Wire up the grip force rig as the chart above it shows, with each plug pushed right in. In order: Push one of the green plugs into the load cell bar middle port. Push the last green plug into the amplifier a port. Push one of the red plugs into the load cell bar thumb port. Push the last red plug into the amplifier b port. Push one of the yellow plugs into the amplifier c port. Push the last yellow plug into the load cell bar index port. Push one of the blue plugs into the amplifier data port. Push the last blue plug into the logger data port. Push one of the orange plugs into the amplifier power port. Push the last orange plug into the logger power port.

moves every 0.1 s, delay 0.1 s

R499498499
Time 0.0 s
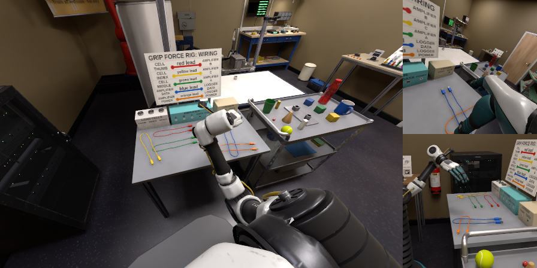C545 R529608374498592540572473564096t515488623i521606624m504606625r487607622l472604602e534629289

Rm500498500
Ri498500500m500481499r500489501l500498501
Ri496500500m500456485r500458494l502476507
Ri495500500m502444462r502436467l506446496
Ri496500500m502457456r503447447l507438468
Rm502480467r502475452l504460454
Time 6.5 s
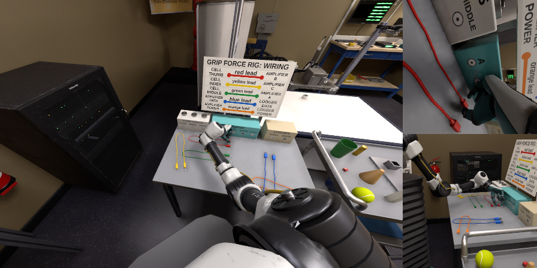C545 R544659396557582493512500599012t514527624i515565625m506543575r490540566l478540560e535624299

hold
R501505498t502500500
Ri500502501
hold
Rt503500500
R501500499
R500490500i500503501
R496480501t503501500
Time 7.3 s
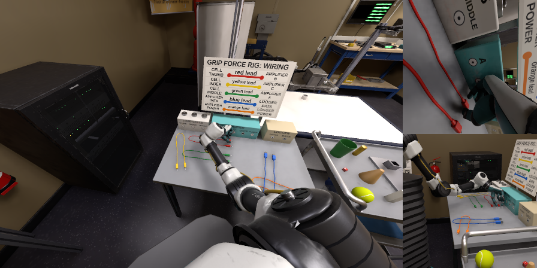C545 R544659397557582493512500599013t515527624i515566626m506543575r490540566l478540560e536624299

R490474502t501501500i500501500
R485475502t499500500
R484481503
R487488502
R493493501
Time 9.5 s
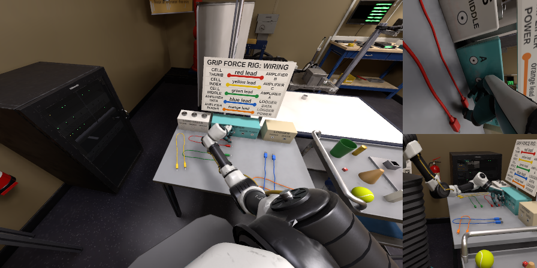C545 R545659397557582499504499600013t513527624i515567625m506543575r490540566l478540560e539626298

R500501499t503509498i502490498m500500497r500500497l501500497
R500491500t503510498
R497482501t502506499m500500497r500500497
R491474502t500501500i500499500m500500497r500500497l501500498
R486476501t499494502i499506502m500500497l500500498
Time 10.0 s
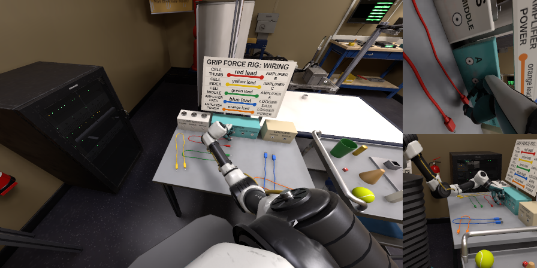C545 R544655397557582498504500600002t516534623i516559624m506543570r490540563l479540557e538625298

R484481501r500501499
R486488501m500500501r500501501l500500501
Rt500497500i499503500m500500506r500501504l500499504
R498497500t500498500
R500498499m500500502r500500502
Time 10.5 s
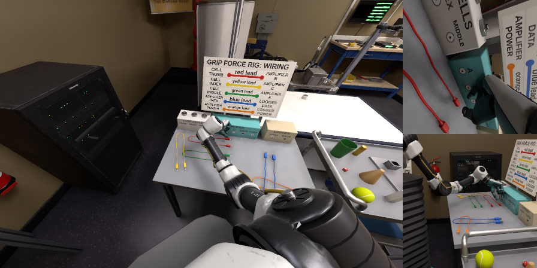C545 R539650398557582498504500600010t515528624i515564625m506543573r490541565l479539559e534624300

Ri499503500m500501502r500500502
hold
R500498499
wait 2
R500498500i500502500
Rm499501501
R498498496
R495498489500501500500
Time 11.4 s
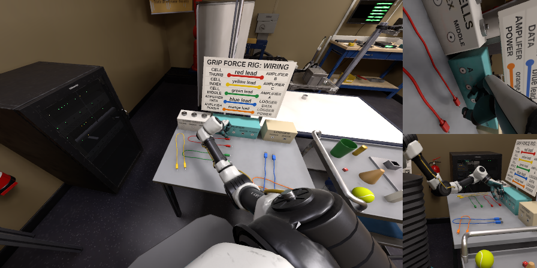C545 R539650398557582498504500600012t515527624i515566625m506543574r490541566l478539559e534624300

R491498478500502500500
R488497469500504500500i500499500m500500499
R486498463500506500500
R486497463500507500500
R487498465500507500500
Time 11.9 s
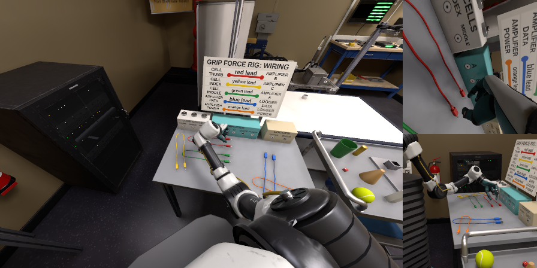C545 R534649385557582495510500600013t515527624i515567625m506544574r490541566l478539559e530629290

R489498469500506500500
R490498474499504500500
R492498479
R494498485499501499500
R497499492500501499500
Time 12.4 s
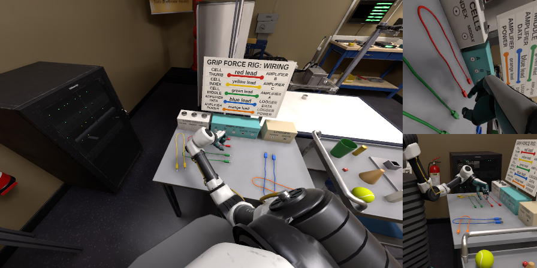C545 R529649372556582490517500599013t515527624i515567625m506544574r490541566l478539559e526632282

hold
hold
R500498500
hold
hold
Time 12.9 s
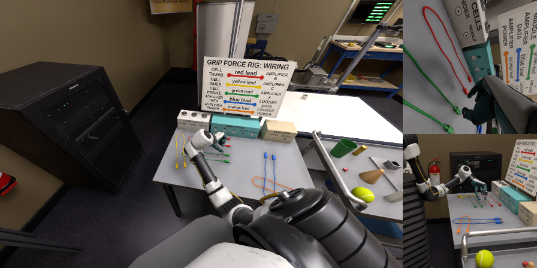C545 R529649371557582490518500598013t515527624i515567625m506544574r490541566l478539559e525632282

R504501495
R508504492
R512509490500499500500
R511512491
R508513493
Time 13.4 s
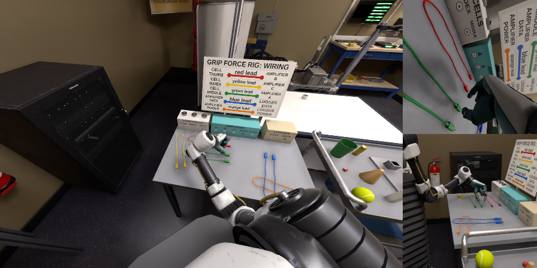C545 R532652368557582490517500599013t515527624i515567625m506544574r490541566l478539559e530633278

R505512496
R503510498
R501507499
hold
hold
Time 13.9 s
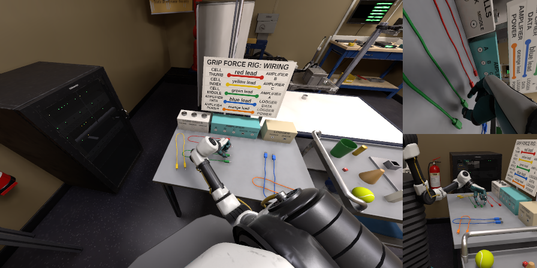C545 R534658367557582490517500599013t515527624i515567625m506544574r490541566l478539559e532634276

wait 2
R499500500
R499502500
R500502499
R500502499
R500502499
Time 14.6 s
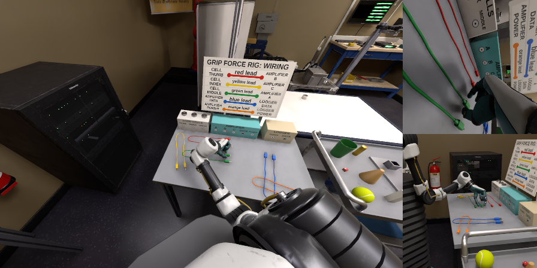C545 R534659367557582490517500599013t515527624i515567625m506544574r490541566l478539559e532634276

R499503499
R499498499
Rt501500500
Ri500499500
hold
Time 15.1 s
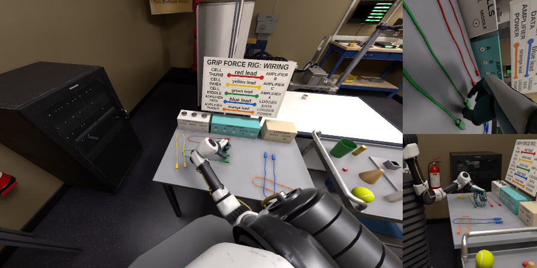C545 R534659367557582490517500599013t515527624i515567625m506544574r490541566l478539559e532634276

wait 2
R499499499t500505500i500496500
hold
R499499499500500499500i500495500
R499499499500500498500t500504500i500495500
Rt500504500i500495500
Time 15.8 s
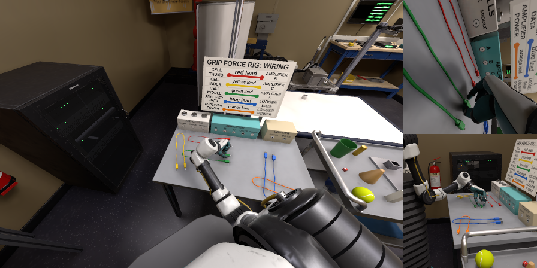C545 R534659367558581490517500599005t515532624i515562626m506544574r490541566l478539559e531634276

R500499500500500498500t500504500i500495500
Rt500504500i501494500
R500497499t500502499i500497499
R499490499t501509497i502491497m500500498r500500498l501501499
R499481499500499500500t502515494i503486494m501500497r500500497l501500497
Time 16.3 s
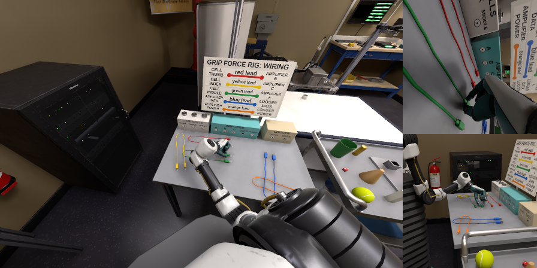C545 R534658367559580490517500599001t515534624i516558626m506544574r490541566l479539559e531634276

R496471502500495500500t501510497i501492497
R492465504500490500500t501507498i501494498m500500497r500500497l501500497
R486467508500483500500m500500497r500500497l501500497
R481474510500476500500m500500497
R478482512500472500500m500500497r500500497l500500498
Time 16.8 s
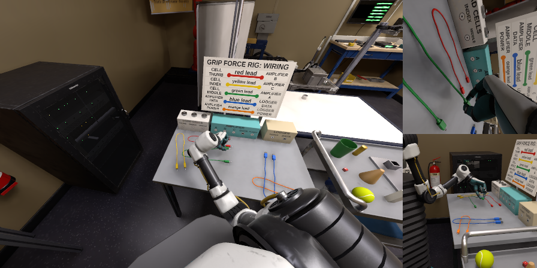C545 R529644371560580503495500600001t515536624i517558626m506544569r490540561l480539555e529633277

R477488513500471500500t501508498i501491497m500500497r500500497l500501498
R477493514500471500500t501510497i501489496m500500497
R477496515501472500500t501512496i501488495m500500497r500501497l500501498
R478497515501472500500t502514496i502486495m500500497
R477498515500472501500t502515494i502485494l500501499
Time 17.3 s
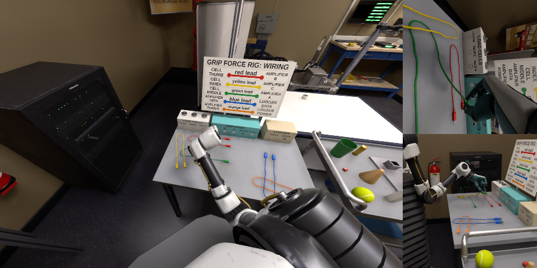C545 R518641380552580531448500586000t515536624i516557625m507544565r491541557l479540552e532633278

R478498515500472501500t503516494m500501498r499501499
R478499515500471501500i503484494
R479500516500471500500r499501499l500501499
R479501516500471501500
R479504518500472501500
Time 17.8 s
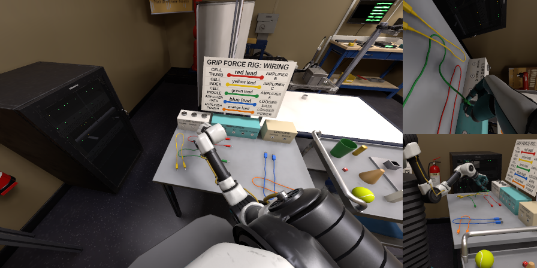C545 R507641389531580552414500551000t515536624i517558625m507545563r490542556l478542551e539631285

R481508519500473501500
R485513519500477501500
R490517519500483501500
R495515519500490500500
R498510517
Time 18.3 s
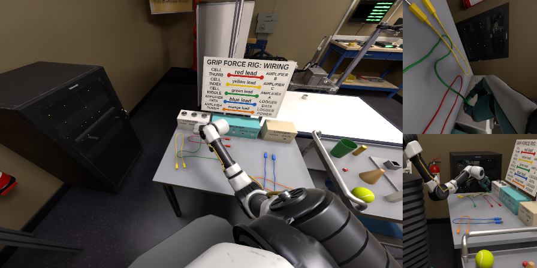C545 R499648399511580559402500519000t515536624i517558625m507545563r490542556l478542551e543626295

R500504513
R501501509t502510497i501489496r500501499
R501499505t502506499i500493498
Rr500501500l500500501
R500498499t502507498m500500501
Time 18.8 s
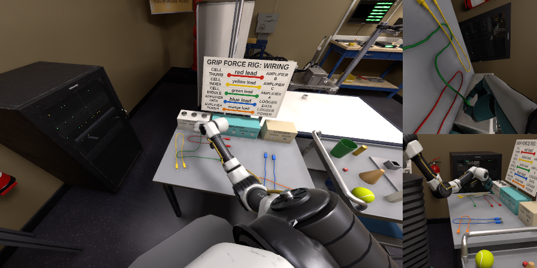C545 R500650403511580559402500518001t516535624i516558626m507545563r490543556l478542550e542624299

Ri501493498r500500501
hold
R500499499499500500500t501509497i501491497
R501499501
R501499503499500500500t501510497i501489496m500500499r500500499
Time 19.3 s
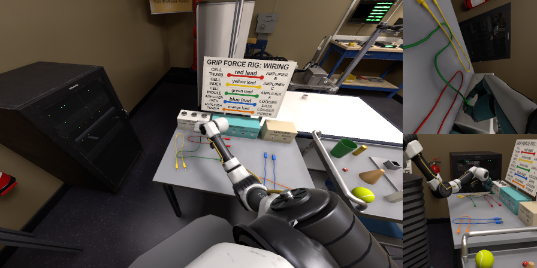C545 R500650404511581558402500518001t516536624i516558626m507545563r490543557l478542551e542624299

R501499503
R500498503
R501497503
R501497504500499500500
R502499504500498500500
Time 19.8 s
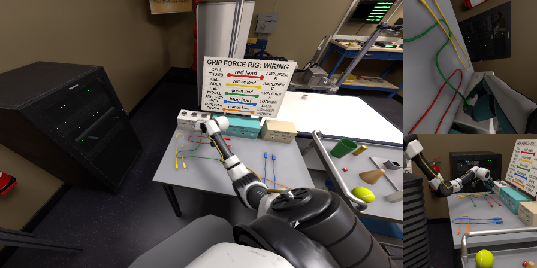C545 R501650406510581558402500518001t516535624i516557625m507545563r490543556l478542551e542623301

Rt501512496i502489496l500500499
R501498502t501514495i502487495
Rt501516494i503485494
Rt501518493i503483493
Rt501520492i503480492
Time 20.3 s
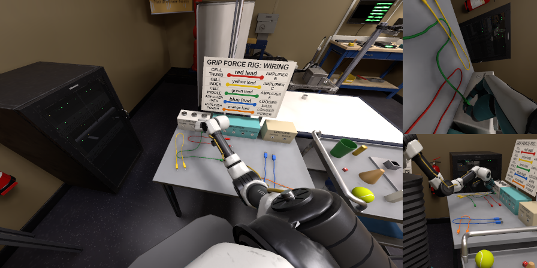C545 R501650407509581558401500517000t516536624i517557625m507545563r490543556l478542551e542622302

Rt502526489i504475488
R501498502t503532485i507469484
R502498503501499500500t503532484i507468482
R503498504t503532484
R503498504500498500500
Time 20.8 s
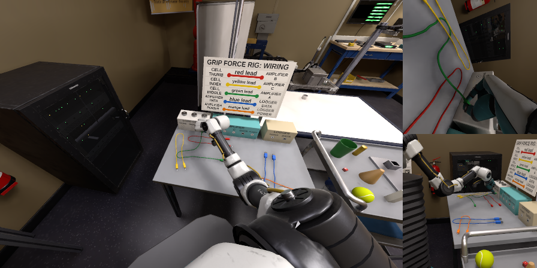C545 R501650407509581558401499515000t516537624i516557625m507545563r490543556l478542550e542622303

R503498505
R503497505501498499500
R504498506
R504498507501499499500
R504498508
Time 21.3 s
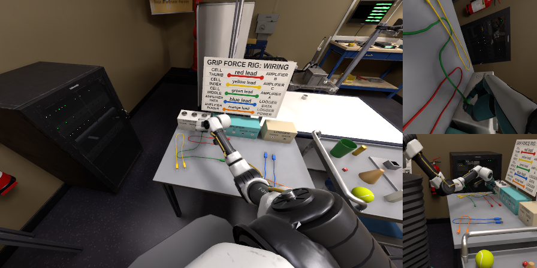C545 R502650408507581558401499512000t517537624i516557625m507545563r490543556l478542550e543620305

R504498509
R505498510
R505498511
hold
hold
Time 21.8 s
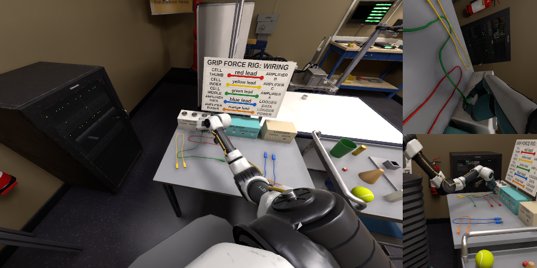C545 R502650410506581558401499512000t519538623i516558625m507545563r490543556l478542550e543619307

hold
hold
R502498503501500500500
R501498500500500500500
R500498497
R499498495t501524490i505474488
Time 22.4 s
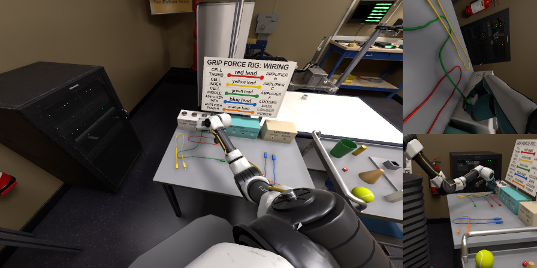C545 R502650409506582557401499511000t518538623i516558625m507545563r490543556l478542550e543620305

Rt501508497i502491497
Rt501499500i500501500
Rt501497500i500503500
Rt501495500i499504500
R499498497t499492500i499505499m500499505r500500503l501498504
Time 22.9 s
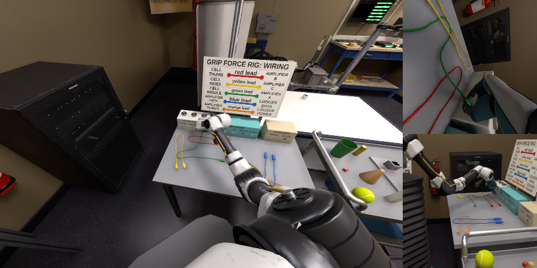C545 R502650408506582558401499512004t519535624i516562626m507545563r490543556l478542550e543620304

Rt497494501i499505500m500499504r500499504l500499503
Ri500502500m500499508r500498507l501498506
R500497498t498498500i500501500m500500504r500499504l500499502
R499491494m500501504r500501504l501498503
R499483488500501500500t499499500m500500502r500500502l501499503
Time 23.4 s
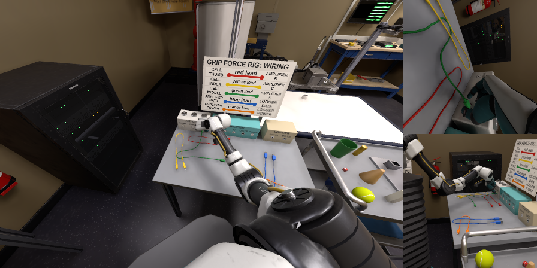C545 R501649407506582557401499512012t516528624i515566625m507544570r490541562l478539556e544621304

R501478478500505500500m499500502r500500502
R505477470499511500500m499500502
R506483468498519500500m500500502r500499501
R507488472498526501500m500500502r500499501l500501501
R507493476498530501500
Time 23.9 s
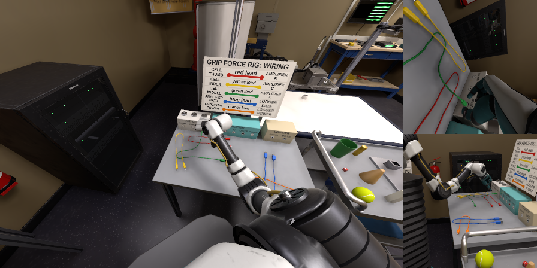C545 R504641395519583553406499535012t515528624i515566625m506544573r490541565l479539559e544626294

R507495477498530501500m500500501r500500501
R507497478498531501500r500500501
R508498479498530500500
R509499479498530500500
R509499478498530501500
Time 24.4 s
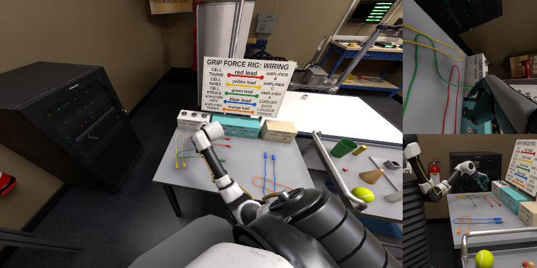C545 R509640384540585535435499576012t515528624i515566625m506544574r490540566l479539560e531632283

R509500478499531501500
R510501479499531501500
R510502479499530501500
R510501479499530502500
R510502479499530502500
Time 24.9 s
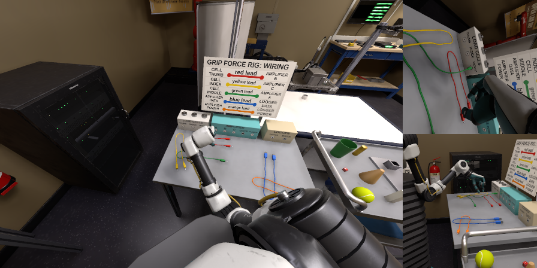C545 R515641372548587510482499598012t515528624i515566625m506544574r490540566l479539560e521632278

R510504480499529501500
R510506479499527501500
R511508478499524501500
R510509480500516501500
R508508484500508500500
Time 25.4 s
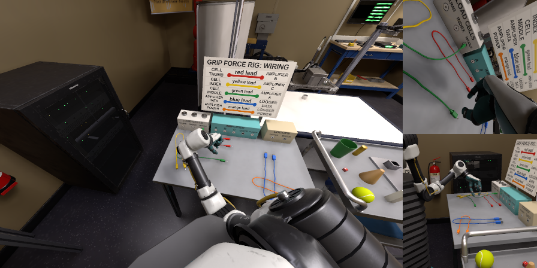C545 R520645362545588489523500597012t515528624i515566625m506544574r490540566l479539560e519632275

R504505490
hold
hold
hold
hold
R499498499
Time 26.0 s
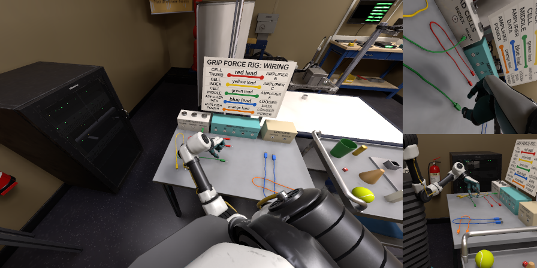C545 R521646359545588488526500597012t515528624i515566625m506544574r490540566l479539560e519633273

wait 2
R503505499
R507512498
R510518496
R510520496
R508519497
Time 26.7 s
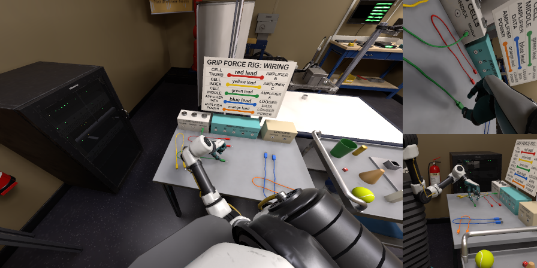C545 R525653358545588488526500597012t515528624i515566625m506544574r490540566l479539560e524634270

R505517497
R503512498500499500500
R502508499
R501503499
hold
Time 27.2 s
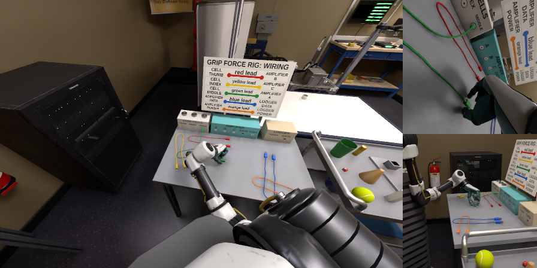C545 R527659358545588488525500597012t515528624i515566625m506544574r490540566l479539560e527635268

R499500499
hold
Rt501499500
Rt500505500i500496500
R499499499500500499500
Rt501505500i501495500
R499499499499500498500t501505500i501495500
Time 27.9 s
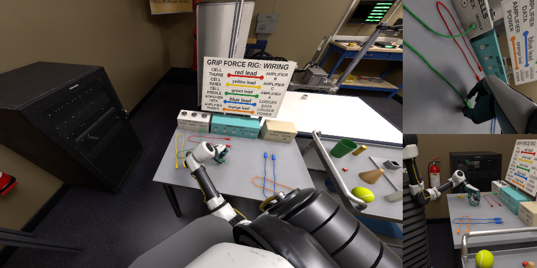C545 R527659358546588488525500597007t514532624i515563625m506544574r490540566l479539560e527635268

Rt501504500i501495500
R499500500499500498500t500504500i500494500
R499499500t500504500i500494500
R499499499t500501499i500498499
R500494499t501507497i501492497m500500499r500500499l500500499
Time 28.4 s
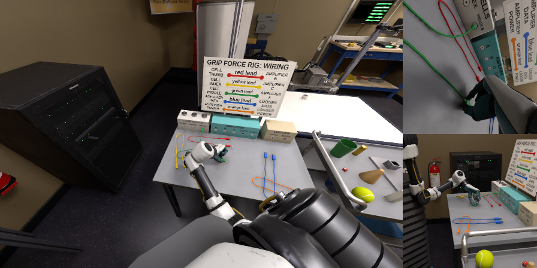C545 R527659358548587487525500597001t515535625i515559626m506544574r490540566l479539560e526635269

R500487499t501513495i502487494m500500497r500500497l500500497
R499477502501497500500t501510497i501491497l501500497
R497470506501491500500t501507498i501493498m500500497r500500497
R496469510500484500500i501494498m500500497r500500497l501501498
R495476514500477500500i501493498m500500497l500500498
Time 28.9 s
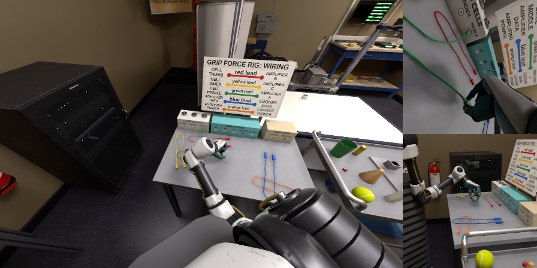C545 R526649360549587493514500599001t515536624i516558625m507544570r490540562l479540556e526634271

R495484516500473500500m500500497r500500497l500500498
R495490517500472500500t501509497i501491497m500500497r500500497l500500498
R495492517500472500500t501511497i502489497m500500497l500501498
R495494518500471500500t501513496i502488496m500500497r500501497l500501498
R495496518500471500500t501514496i502486495m500500497l500501498
